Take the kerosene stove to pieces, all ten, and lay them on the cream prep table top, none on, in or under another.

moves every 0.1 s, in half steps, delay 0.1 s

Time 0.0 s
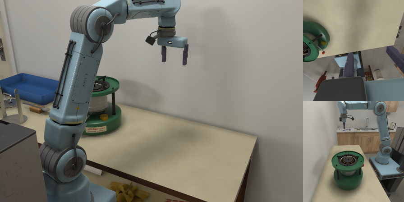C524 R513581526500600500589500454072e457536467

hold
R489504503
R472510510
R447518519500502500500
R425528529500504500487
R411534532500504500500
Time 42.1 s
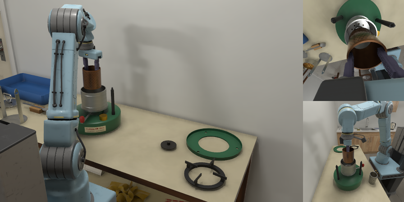C524 R429603566500600500583500444052e434540485

hold
hold
R505494483
R511486458
R515480430
R516480412
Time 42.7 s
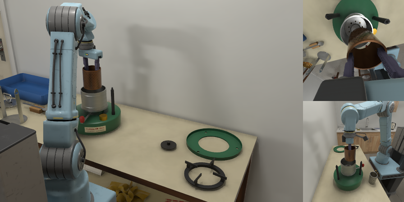C524 R431601558500600500583501444052e434537477

R520482401
R524490400
R522506401
R518524403
R517546413
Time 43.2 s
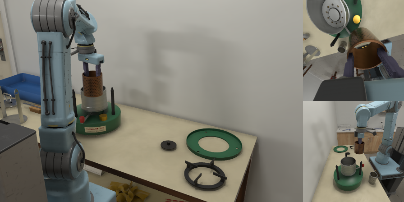C524 R437601531500600501583501444052e433530452

R515568424
R513584444
R510596460
R507602474
R503602481
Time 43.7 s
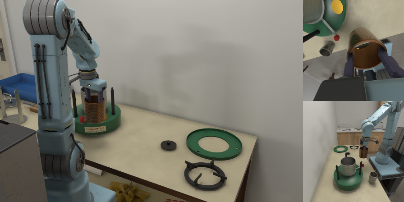C524 R440622517499600500583501444052e433530446

R504600490
R503598497
R501582499
R500560497
R498536496
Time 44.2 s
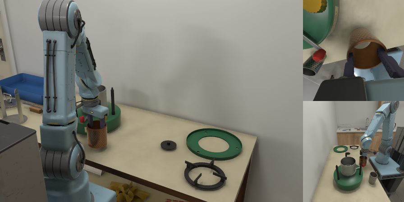C524 R441647515499600500583501444052e436532463

R500518500
hold
R500502500
hold
hold
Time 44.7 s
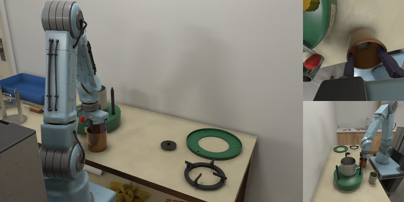C524 R440651515500600500583500444052e436533468

R506500497500500500490
R510498495500500500490
R507498495501502501490
R501498499501502501496
R500500500500500500500
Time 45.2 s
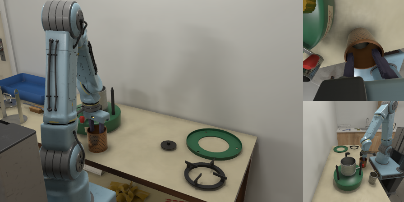C524 R442651514500600500583500444038e437533467

R500500500
hold
hold
R500482500
R500462503
R502444513
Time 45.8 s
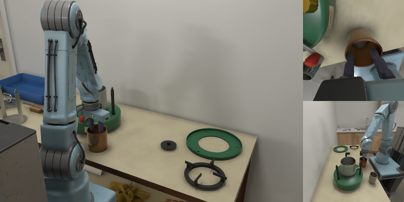C524 R442647514500600500583500444038e436532463

R503436530500500500494
R504430547
R503430559500502500486
R505434569
R503440573500502500494
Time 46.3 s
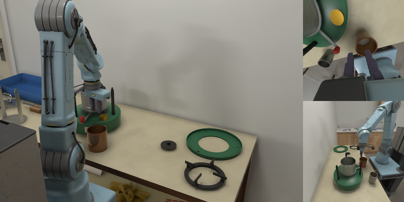C524 R442630525500600500582500443024e435531459

R505446580
R508450586
R508456586
R505462580500502500500
R504474564
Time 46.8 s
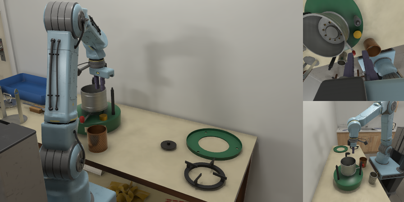C524 R444615549500600500581500442019e437535473

R504484547
R504492525
R501496511
hold
hold
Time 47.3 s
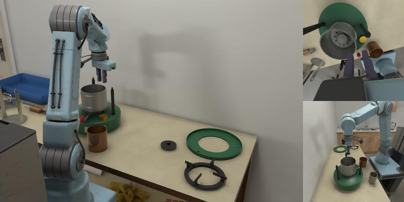C524 R445612556500600500581500442019e438537478

hold
R500518500
R500538500
R500554500
R501558499
R501552499
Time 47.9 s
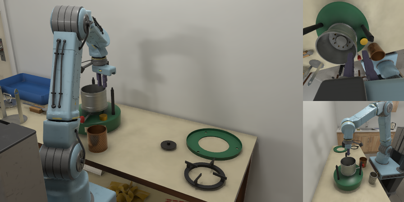C524 R445619556500600500581500442019e438538480

R503540500500500500489
R504524498
R507514495
R504506496
R501502499
